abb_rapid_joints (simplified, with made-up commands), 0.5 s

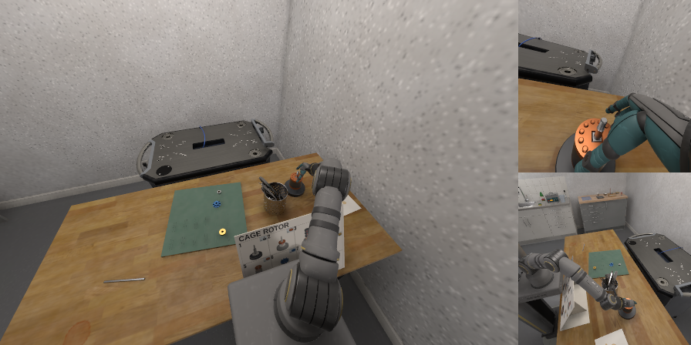R joints 35 60 -5 70 -108 -34 122, 593 -270 129, 21 41 -89, 90 -44 1, 60, tips 13 -11 103, 13 87 104, 5 37 62. Torso joints 592. Base. Camera 17 133 817, 67 -21 -71, -30 -95 0
MoveAbsJ [35.4,60.2,-4.6,70.2,-108.2,-34.2,121.7], v10, fine, tool0;
g_MoveTo 60.0;
Set_thumb [13.0,-10.6,103.2];
Set_index [13.2,87.4,104.4];
Set_middle [5.4,36.6,62.2];
Set_torso [592.2];
Set_base [0.0,0.0,0.0];

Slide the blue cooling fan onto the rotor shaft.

MoveAbsJ [33.4,54.4,-7.7,72.1,-111.1,-37.1,127.3], v100, fine, tool0;
g_MoveTo 59.8;
Set_thumb [13.1,-10.6,103.4];
Set_index [12.7,88.6,104.4];
Set_middle [4.7,37.1,61.7];
